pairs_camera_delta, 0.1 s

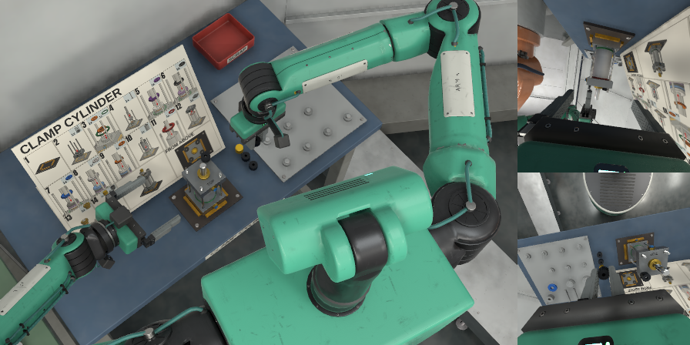R -6 -71 1409, -5 43 90, -77 56 -31, 20. L -217 61 1396, 71 -50 49, -67 -68 29, 110. Base. Camera 1436, 4 -42 -91

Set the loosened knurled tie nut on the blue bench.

R: position x=+10 y=+12 z=+40 rotation rx=+0.2 ry=+0.6 rz=+0.3 grip=-8 | L: position x=+0 y=+0 z=+0 | base forward=+0 left=+0 turn_left=+0.0
